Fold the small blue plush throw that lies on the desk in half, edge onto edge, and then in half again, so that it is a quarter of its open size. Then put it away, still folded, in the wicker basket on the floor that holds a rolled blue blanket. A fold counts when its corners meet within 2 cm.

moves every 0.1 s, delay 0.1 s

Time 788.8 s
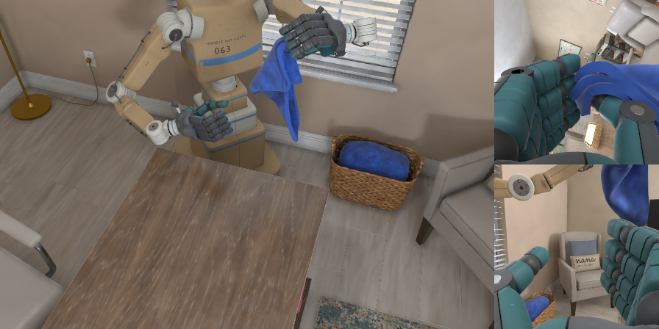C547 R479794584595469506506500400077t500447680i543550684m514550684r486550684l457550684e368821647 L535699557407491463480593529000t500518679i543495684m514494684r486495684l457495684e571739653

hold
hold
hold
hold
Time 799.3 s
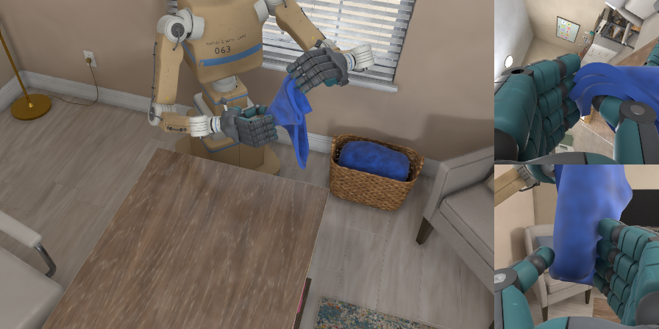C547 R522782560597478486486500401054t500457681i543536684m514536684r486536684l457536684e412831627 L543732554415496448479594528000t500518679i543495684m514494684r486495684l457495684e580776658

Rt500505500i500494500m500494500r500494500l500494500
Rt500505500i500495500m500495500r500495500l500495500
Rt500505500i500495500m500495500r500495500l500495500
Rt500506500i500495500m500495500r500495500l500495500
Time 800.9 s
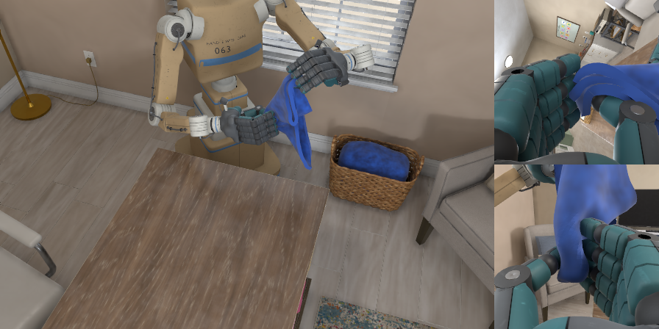C547 R522782560597478486486500401013t500475681i543514684m514514684r486514684l457514684e412831627 L543732554415496448479594528000t500518679i543495684m514494684r486495684l457495684e580776658

Ri500493499r500493499l500493499
hold
Rt500502499i500494499r500494499l500494499
Ri500493499r500493499l500493499
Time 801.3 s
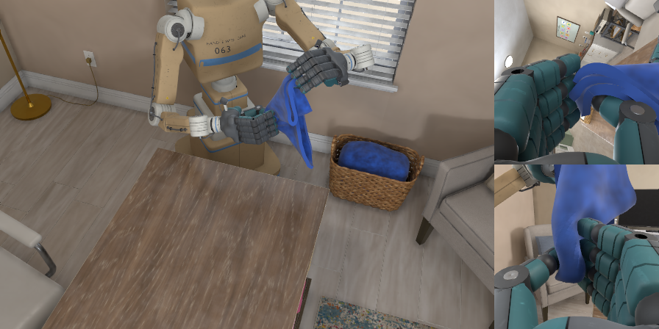C547 R522782560597478486486500401013t500473681i543511684m514511684r486511684l457511684e412831627 L543732554415496448479594528000t500518679i543495684m514494684r486495684l457495684e580776658

Rt500502499
hold
Ri500498499m500498499r500498499l500498499
Rt500512496i500495498m500495498r500495498l500495498
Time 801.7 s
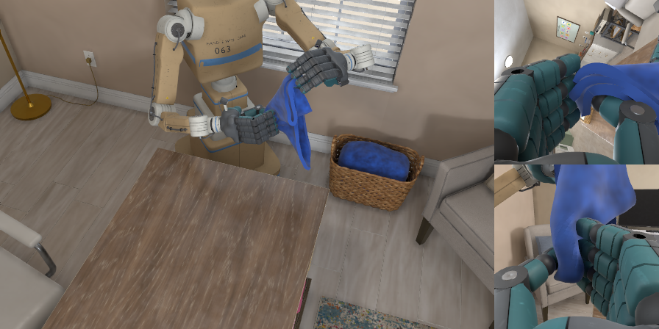C547 R522782560597478486486500401013t500471681i543510684m514510684r486510684l457510684e412831627 L543732554415496448479594528000t500518679i543495684m514494684r486495684l457495684e580776658

Rt500521492i500491496m500491496r500491496l500491496 Lt500479491
Rt500527489i500488495m500488495r500488495l500488495 Lt500484494i500507497m500507497r500507497l500507497
Ri500489495m500489495r500489495l500489495 Lt500489497i500505498m500505498r500505498l500505498
Lt500493498i500504498m500504498r500504498l500503498
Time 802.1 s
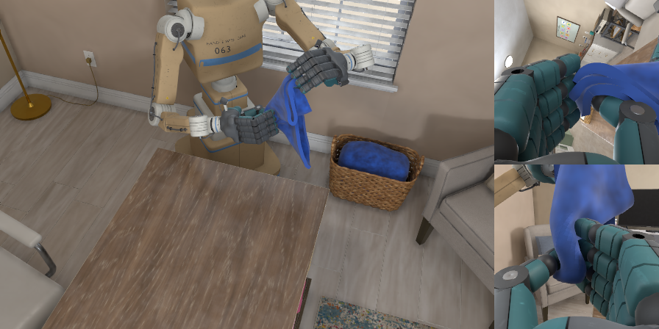C547 R522782560597478486486500401007t500475680i543507683m514507683r486507683l457507683e412831627 L543732554415496448479594528000t500519679i543494684m514494684r486494684l457494684e580776658

Lt500495498i500503498m500503498r500503498l500503498
Lt500496499i500503499m500503499r500503499l500503499
Lt500497500i500503499m500503499r500503499l500503499
Lt500498500i500502499r500502499l500502499
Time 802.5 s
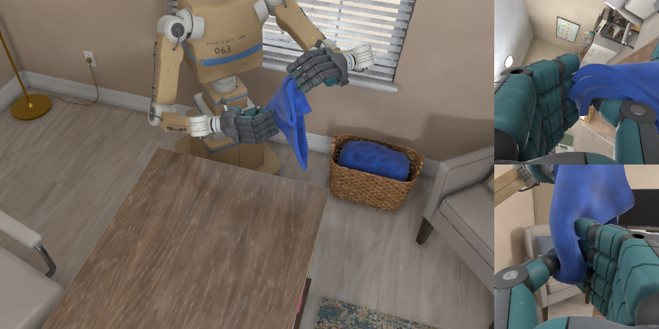C547 R522782560597478486486500401007t500475680i543507683m514507683r486507683l457507683e412831627 L543732554415496448479594527000t500519680i543493684m514493684r486493684l457493684e580776658

Lt500498500m500502499
L501498502t500498500
L501498501t500499500
hold
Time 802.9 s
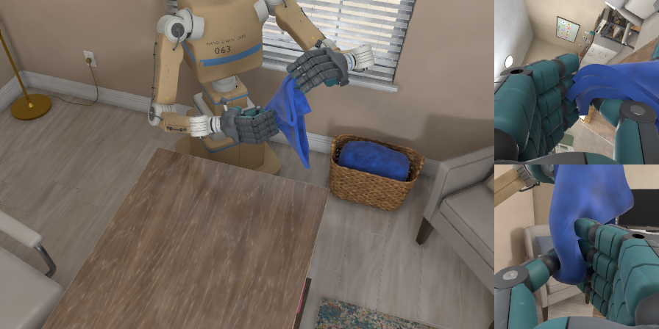C547 R522782560597478486486500401007t500475680i543507683m514507683r486507683l457507683e412831627 L544732554415496448479594527002t500520680i543493684m514493684r486493684l457493684e580776658

hold
hold
R500500502
R499503502 Lr500502499l500502499
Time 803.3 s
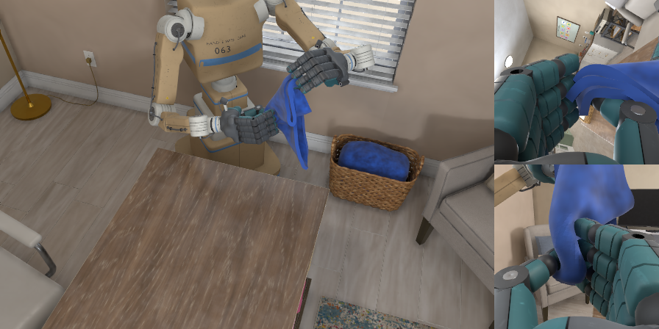C547 R522782560597478486486500401007t500475680i543507683m514507683r486507683l457507683e412831628 L544732554415496448479594527002t500521680i543493684m514493684r486493684l457493684e580776658

R498505502 Li500502499
R497506503
R497507503
R497508502
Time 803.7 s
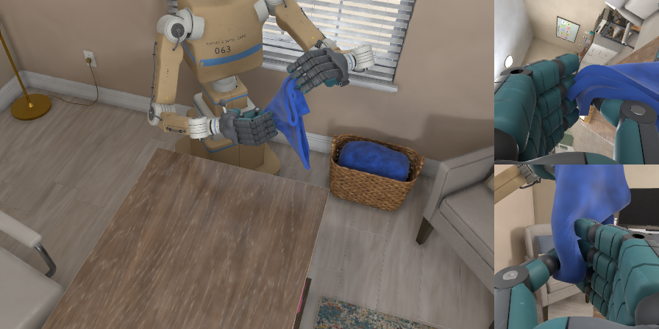C547 R521785560597478486486500401007t500475680i543507683m514507683r486507683l457507683e411833629 L544732554415496448479594527002t500521681i543493684m514493684r486493684l457493684e580776658

R497508502
R497508502
R498506503
R498505503
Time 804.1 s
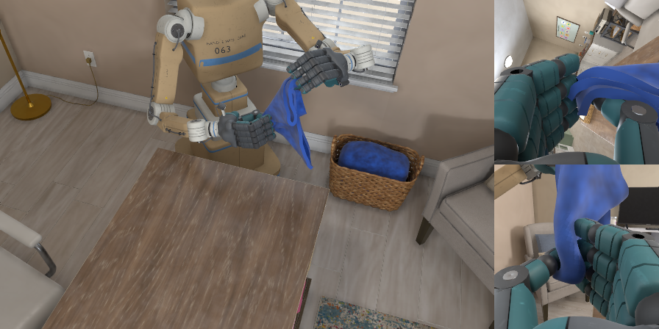C547 R520789560597478486486500401007t500475680i543507683m514507683r486507683l457507683e410834631 L544732554415496448479594527004t500523681i543494684m514494684r486494684l457494684e580776658

hold
hold
hold
hold
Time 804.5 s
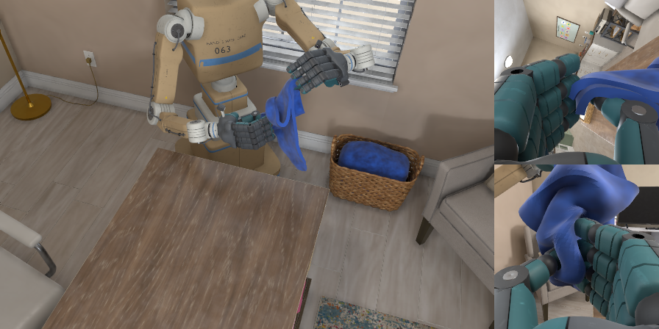C547 R520789561597478486486500401007t500475680i543507683m514507683r486507683l457507683e410834632 L544732554415496448479594527004t500523681i543494684m514494684r486494684l457494684e580776658

hold
hold
hold
hold
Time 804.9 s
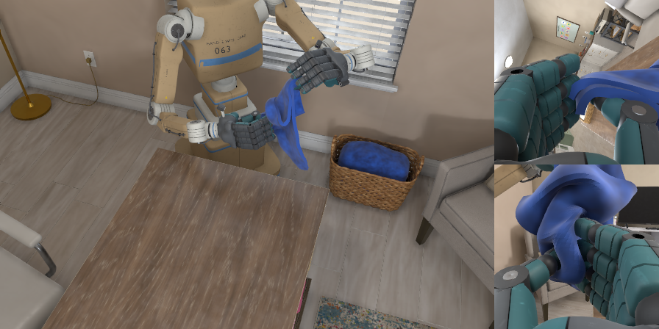C547 R520789561597478486486500401007t500475680i543507683m514507683r486507683l457507683e410834632 L544732554415496448479594527004t500523681i543494684m514494684r486494684l457494684e580776658

hold
hold
hold
hold
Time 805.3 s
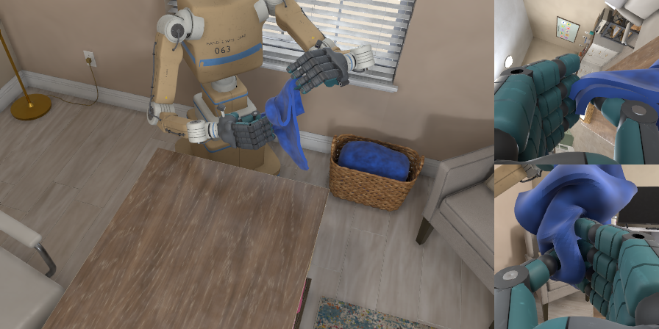C547 R520789561597478486486500401007t500475680i543507683m514507683r486507683l457507683e410834632 L544732554415496448479594527004t500523681i543494684m514494684r486494684l457494684e580776658

hold
hold
hold
hold
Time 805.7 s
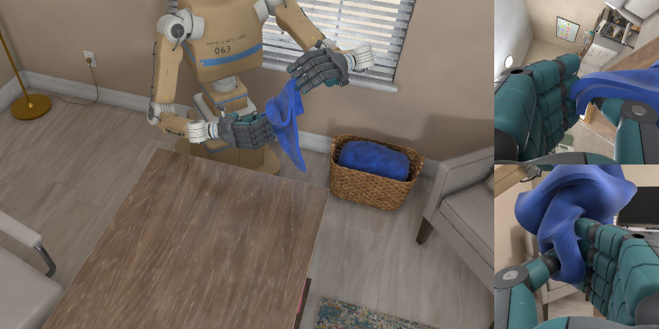C547 R520789561597478486486500401007t500475680i543507683m514507683r486507683l457507683e410834632 L544732554415496448479594527004t500523681i543494684m514494684r486494684l457494684e580776658

hold
hold
hold
hold
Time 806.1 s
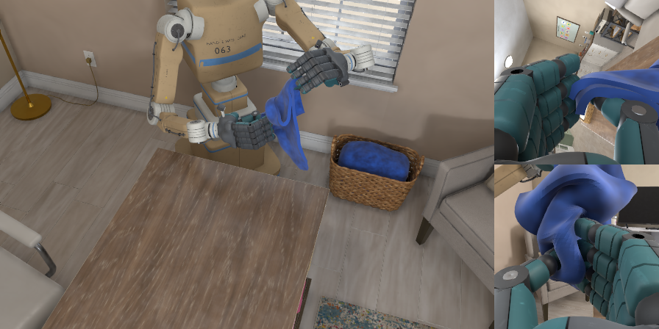C547 R520789561597478486486500401007t500475680i543507683m514507683r486507683l457507683e410834632 L544732554415496448479594527004t500523681i543494684m514494684r486494684l457494684e580776658

hold
hold
hold
hold
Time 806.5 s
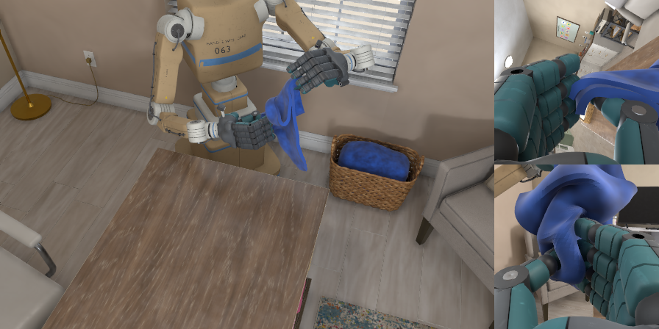C547 R520789561597478486486500401007t500475680i543507683m514507683r486507683l457507683e410834632 L544732554415496448479594527004t500523681i543494684m514494684r486494684l457494684e580776658

hold
R500500502
R499502502
R498503502
R498505502
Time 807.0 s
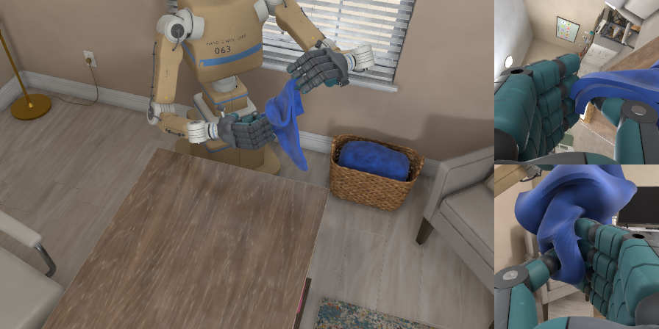C547 R519790561597478486486500401007t500475680i543507683m514507683r486507683l457507683e410834632 L544732554415496448479594527004t500524681i543494684m514494684r486494684l457494684e580776658

R498506502
R498506503
R498506503
R498505502
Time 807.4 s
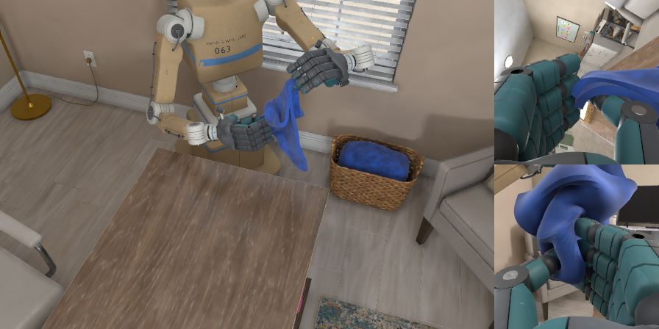C547 R519793561597478486486500401007t500475680i543507683m514507683r486507683l457507683e409835633 L544732554415496448479594527004t500524681i543494684m514494684r486494684l457494684e580776658

R498505502
hold
hold
hold
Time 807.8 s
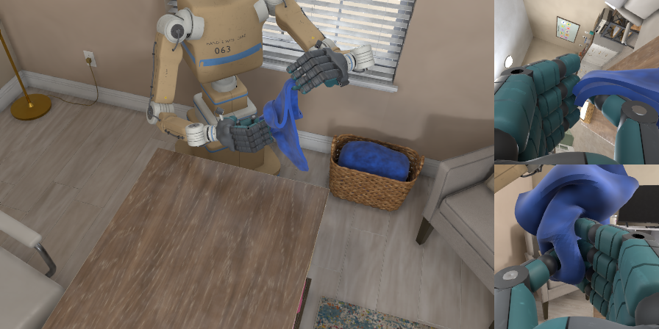C547 R518794561597478486486500401007t500475680i543507683m514507683r486507683l457507683e409835634 L544732554415496448479594527004t500524682i543494684m514494684r486494684l457494684e580776658

hold
hold
hold
hold
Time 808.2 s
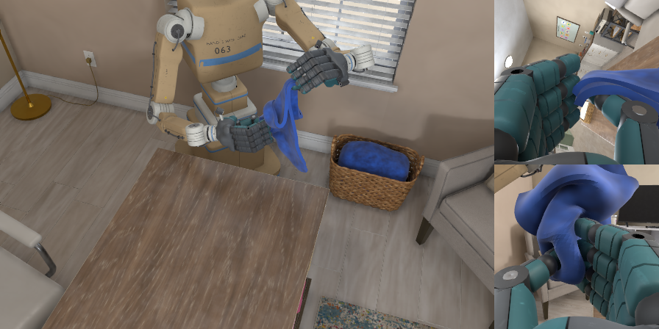C547 R518794561597478486486500401007t500475680i543507683m514507683r486507683l457507683e409835634 L544732554415496448479594527004t500524682i543494684m514494684r486494684l457494684e580776658

hold
hold
hold
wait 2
R498492499500501503500 L509504500501497502500
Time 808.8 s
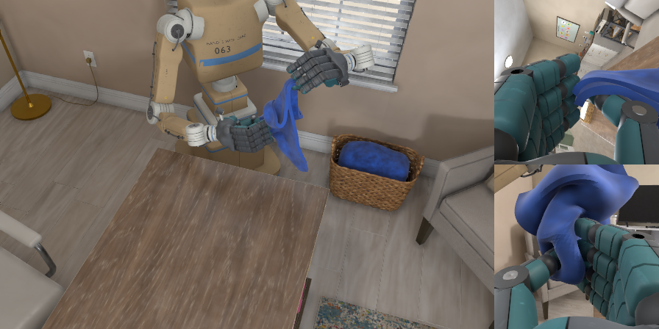C547 R518794561597478486486500401007t500475680i543507683m514507683r486507683l457507683e409835634 L544732554415496448479594527004t500524682i543494684m514494684r486494684l457494684e580776658

R496484497500502505500 L517511498502493504500
R495477496500502506500 L523517496503491506500
R495473494500503506500 L525520495503490506500
R495470493500503506500 L526522495503489506500
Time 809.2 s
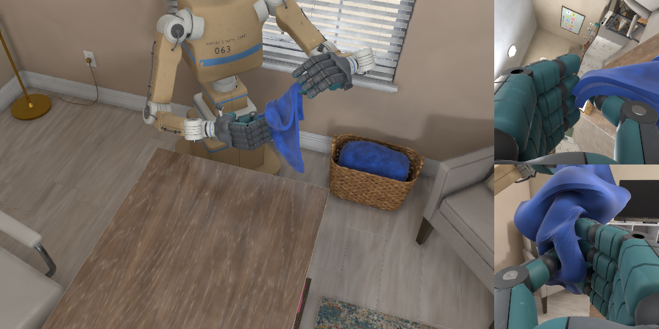C547 R516787559597485483483500401006t500475679i543507683m514507683r486507683l457507683e404830628 L551738552421493439471591528003t500523681i543494684m514494684r486494684l457494684e582784662

R495471494501503506500 L526522495503489507500
R497471494501504506500 L525523496503489507500
R499471493501504506500 L522525496503490507500
R503471492501504506500 L518528497502491507500
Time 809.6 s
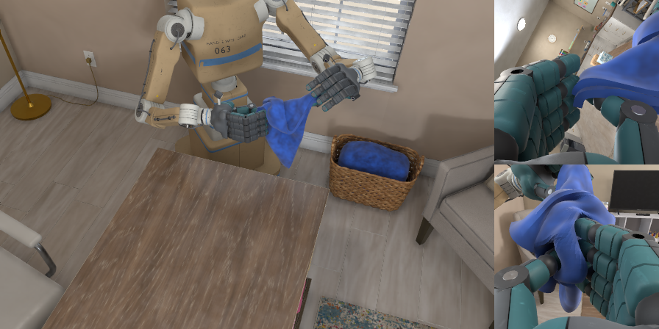C547 R515776555597495478478500402006t500475679i543507683m514507683r486507683l457507683e400820619 L562748548433490426458587526002t500522681i543494684m514494684r486494684l457494684e584794668

R506472491501505505500 L514530498501492507500
R507473490501505505500 L512531498501492507500
R508473489501505505500 L511532499501492508500
R508473489501505505500 L510532499501493508500
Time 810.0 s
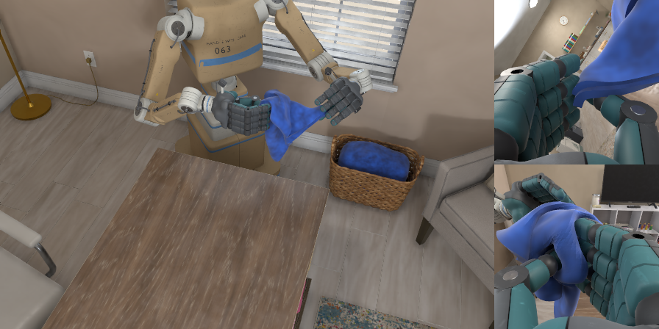C547 R517765550596504472472500404006t500475679i543507683m514507683r486507683l457507683e405812610 L569762546444485418446581523002t500522681i543494684m514494684r486494684l457494684e581805674

R509473490501505505500 L510533499501493508500
R508472491501506506500 L510532499501493507500
R508473491502506505500 L510531499501493507500
R507476492501504504500 L509526500501494506500
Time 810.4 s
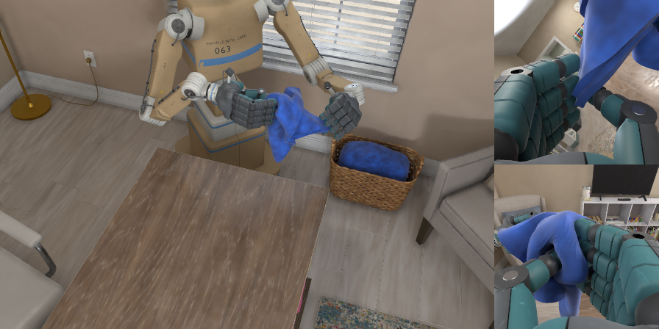C547 R521754545593512465465500407006t500476679i543507683m514507683r486507683l457507683e414803602 L573777545455481413434573518002t500522681i543494684m514494684r486494684l457494684e576814678

R505481494501503503500 L507522500501495505500
R502488498500502502500 L504512501501497503500
R500494501
hold
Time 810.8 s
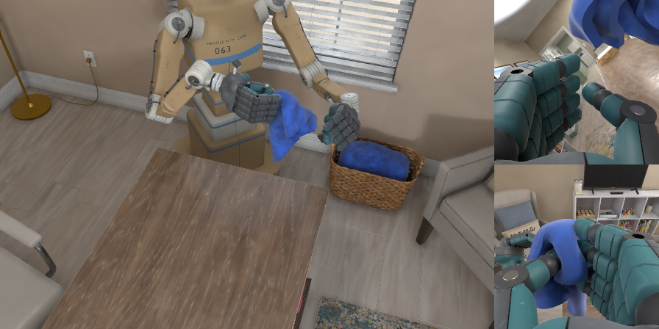C547 R523748542591517462461500408005t500476679i543507683m514507683r486507683l457507683e418798599 L576785544462479410429569515000t500520680i543494683m514494683r486494683l457494683e574818680

R500499502500500499500
hold
Li500499500m500499500r500499500l500499500
hold
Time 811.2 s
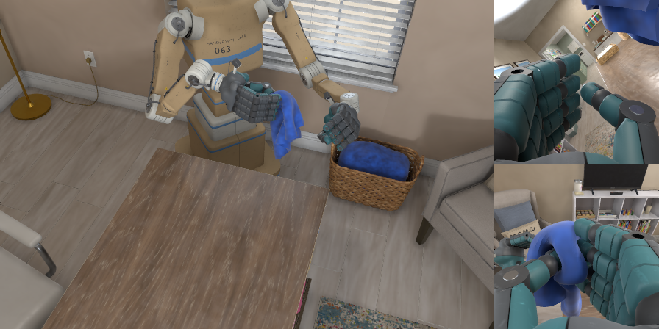C547 R523749542591517462461500408005t500476679i543507683m514507683r486507683l457507683e418799599 L576785544461479410429569515000t500519680i543494683m514494683r486495683l457495683e574818680

hold
L499497501i500499500m500499500r500499500l500499500
R500497502
hold
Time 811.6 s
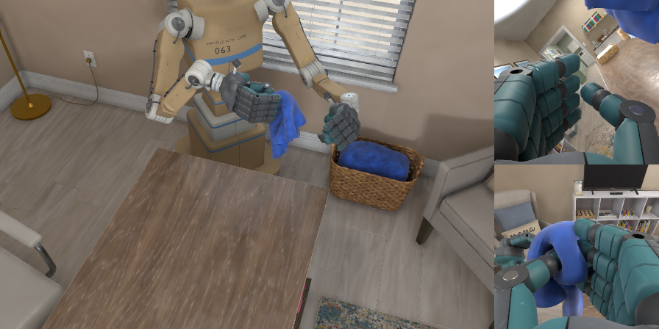C547 R523749542591517462461500408005t500476679i543507683m514507683r486507683l457507683e418799599 L576784544461479410429569515000t500519680i543493683m514493683r486493683l457493683e574817680

hold
R500498502
Lt500501500i500499500m500499500r500499500l500499500
Lt500512502i500484503m500484503r500484503l500484503
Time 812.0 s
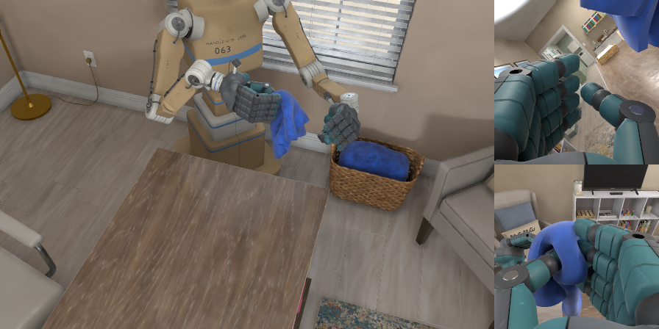C547 R523748542591517462461500408005t500476679i543507683m514507683r486507683l457507683e418799599 L576785544461479410429569515000t500519680i543493683m514493683r486493683l457493683e574817680

Lt500532502i500463503m500463503r500463503l500463503
Lt500540501i500458501m500458501r500458501l500458501
Li500460498m500460498r500460498l500460498
Lt500525498
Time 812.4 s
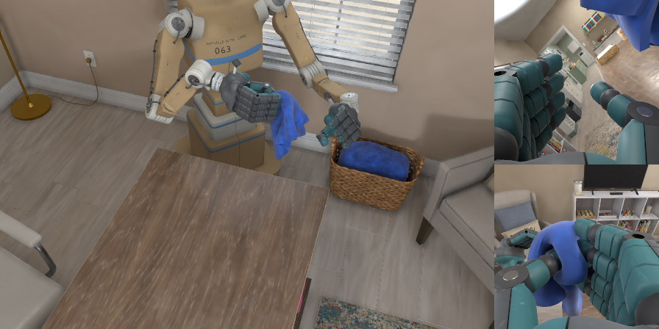C547 R523748542591517462461500408005t500476679i543507683m514507683r486507683l457507683e418799599 L576785544461479410429569515061t500545683i543458686m514458686r486458686l457458686e574817680

hold
hold
Li500498499m500498499r500498499l500498499
hold
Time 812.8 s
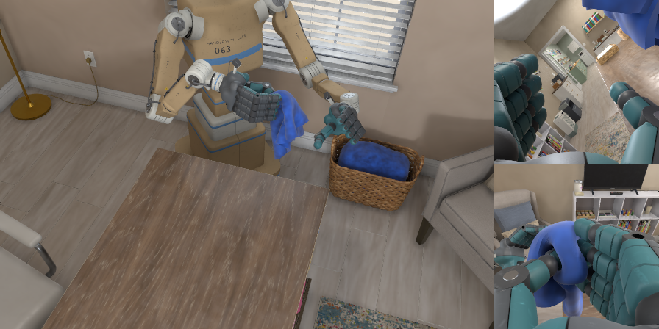C547 R523748542591517462461500408005t500476679i543507683m514507683r486507683l457507683e418799599 L576785544461479410429569515097t500562681i543440684m514440684r486440684l457440684e574817680

hold
hold
hold
hold
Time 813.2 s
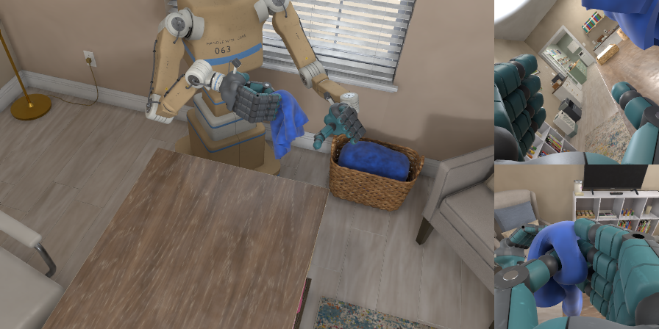C547 R523748542591517462461500408005t500476679i543507683m514507683r486507683l457507683e418799599 L576785544461479410429569515099t500564681i543439683m514439683r486439683l457439683e574817680

L500499503
L500503505500500501500
L500509507500500502500
L500513509499499503500
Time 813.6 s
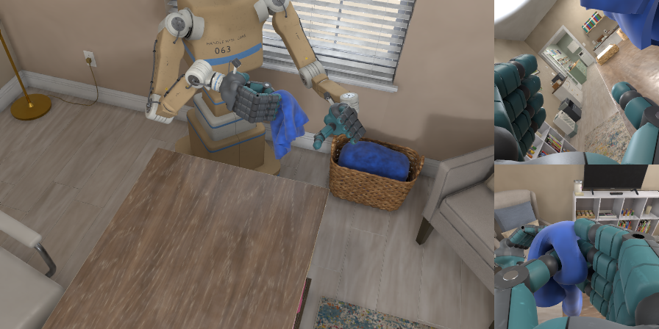C547 R523748542591517462461500408005t500476679i543507683m514507683r486507683l457507683e418799599 L576786544462479410428568515099t500564681i543439683m514439683r486439683l457439683e574819681

L500515510499499504500
L499518511499499504500
L500519511500499505500
L500520511500498505500
